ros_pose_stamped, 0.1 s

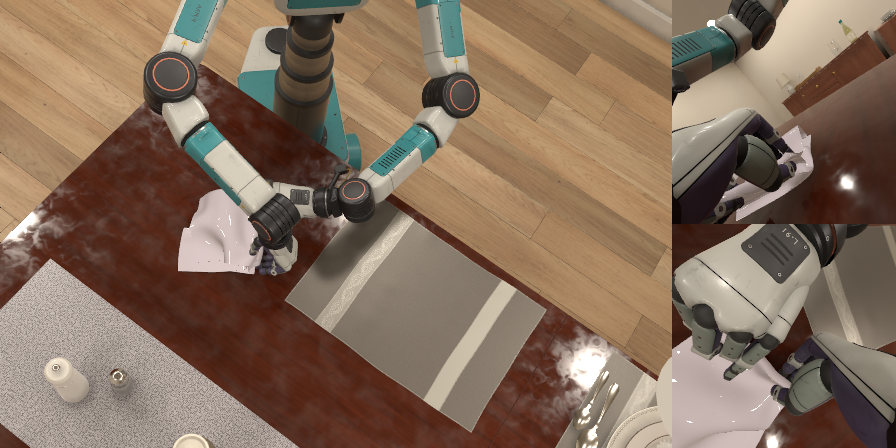R 603 -210 38, -12 -56 -82, 17 80 -57, 0, tips 15 35 122, 21 52 120, 4 49 124, -13 48 120, -28 50 106. L 497 -194 42, -12 -55 -82, 17 81 -57, 1, tips 14 -36 122, 21 -52 120, 4 -51 123, -13 -48 119, -28 -75 108. Camera 1191 -333 1557, -38 18 -91, 17 98 12
right_pose: {position: {x: 0.6026, y: -0.2100, z: 0.0378}, orientation: {x: -0.098, y: -0.949, z: 0.297, w: 0.030}}
right_gripper: {position: 0.0002}
right_thumb: {thumb_x: 0.0153, thumb_y: 0.0354, thumb_z: 0.1221}
right_index: {index_x: 0.0209, index_y: 0.0518, index_z: 0.1201}
right_middle: {middle_x: 0.0040, middle_y: 0.0495, middle_z: 0.1236}
right_ring: {ring_x: -0.0128, ring_y: 0.0479, ring_z: 0.1199}
right_little: {little_x: -0.0279, little_y: 0.0497, little_z: 0.1058}
left_pose: {position: {x: 0.4966, y: -0.1940, z: 0.0420}, orientation: {x: -0.098, y: -0.950, z: 0.295, w: 0.032}}
left_gripper: {position: 0.0007}
left_thumb: {thumb_x: 0.0142, thumb_y: -0.0358, thumb_z: 0.1218}
left_index: {index_x: 0.0207, index_y: -0.0516, index_z: 0.1200}
left_middle: {middle_x: 0.0035, middle_y: -0.0514, middle_z: 0.1232}
left_ring: {ring_x: -0.0126, ring_y: -0.0482, ring_z: 0.1194}
left_little: {little_x: -0.0276, little_y: -0.0750, little_z: 0.1076}

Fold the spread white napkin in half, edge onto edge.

right_pose: {position: {x: 0.6032, y: -0.2079, z: 0.0342}, orientation: {x: -0.096, y: -0.949, z: 0.298, w: 0.030}}
right_gripper: {position: 0.0000}
right_thumb: {thumb_x: 0.0161, thumb_y: 0.0477, thumb_z: 0.1178}
right_index: {index_x: 0.0205, index_y: 0.0462, index_z: 0.1180}
right_middle: {middle_x: 0.0045, middle_y: 0.0438, middle_z: 0.1208}
left_pose: {position: {x: 0.4971, y: -0.1918, z: 0.0385}, orientation: {x: -0.098, y: -0.949, z: 0.297, w: 0.032}}
left_gripper: {position: 0.0000}
left_thumb: {thumb_x: 0.0158, thumb_y: -0.0458, thumb_z: 0.1185}
left_index: {index_x: 0.0204, index_y: -0.0470, index_z: 0.1183}
left_middle: {middle_x: 0.0040, middle_y: -0.0477, middle_z: 0.1215}
left_ring: {ring_x: -0.0124, ring_y: -0.0481, ring_z: 0.1190}
left_little: {little_x: -0.0277, little_y: -0.0746, little_z: 0.1081}
